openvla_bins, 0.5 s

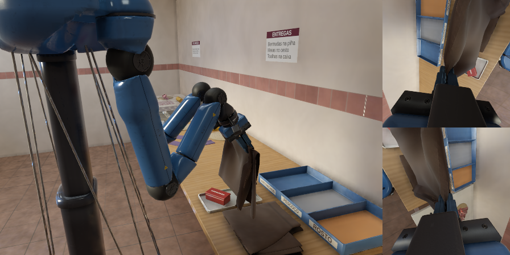R 204 72 973, 56 74 37, 79 -62 6, 9. L 163 30 1125, 55 75 37, -79 61 -6, 8. Base. Camera 720, -4 -96 -28

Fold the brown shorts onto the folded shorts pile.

128 128 128 128 128 128 14 128 128 128 128 128 128 12 128 90 128
